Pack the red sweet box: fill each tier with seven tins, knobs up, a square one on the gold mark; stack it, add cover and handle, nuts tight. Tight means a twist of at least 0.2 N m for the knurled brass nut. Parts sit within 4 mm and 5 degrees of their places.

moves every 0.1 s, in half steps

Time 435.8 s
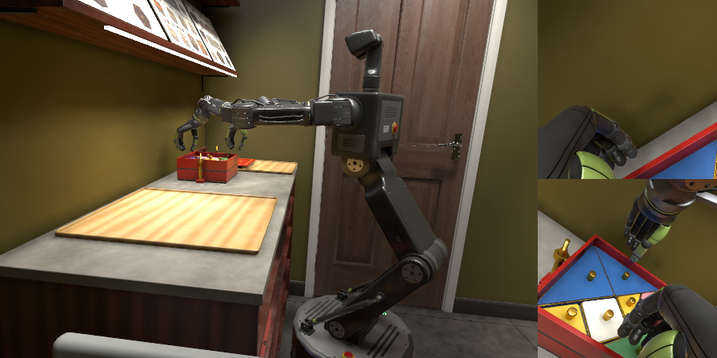C512 R463552625492599494401492515024t515527624i521566625m504566625r487566622l472569609e557509667 L410556626498600509599503488024t515473624i521434625m504434625r488434622l473431609e479514553

R527486526502506502500e515484526 L526496522492500503500
R530484529503506504500 L527496524492500503500
R532484533503506504500 L529498525492500503500
R532486533503508504500e520506531 L529494525492502503500
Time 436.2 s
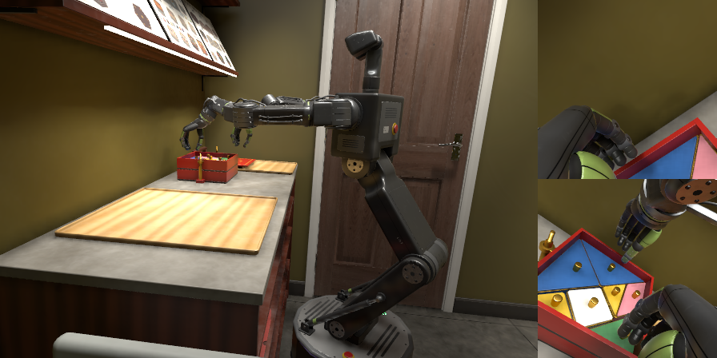C512 R469549631489599497402490519024t515527624i521566625m504566625r487566622l472569609e562506674 L415555631496600503599505487024t515473624i521434625m504434625r488434622l473431609e479514557

R531488535502508502500 L527496524492502503500
R531488535502506502500 L527496524494500503500
R533488537504506501500 L526498520494500501500
R535486536505508503500 L524498520494500501500
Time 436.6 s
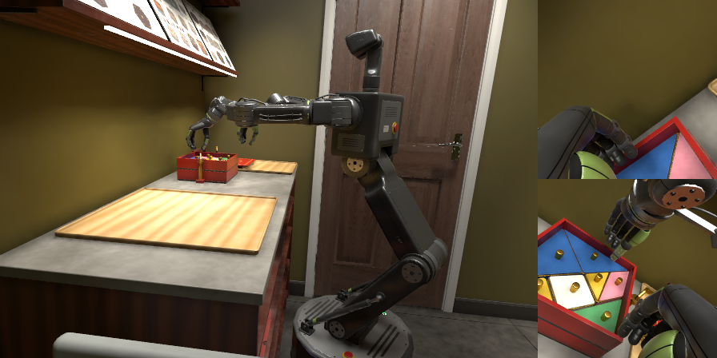C512 R475547639487599500404488524024t515527624i521566625m504566625r487566622l472569609e567507681 L420555636494600498599506487024t515473624i521434625m504434625r488434622l473431609e480513561

R538486542502508502500 L522500518494500503500
R539488546502510502500 L524502520494500503500
R542488549502510502500e537490534 L524504522494500501500
R544488549502510502500e539488536 L524506520496500501500e505500526
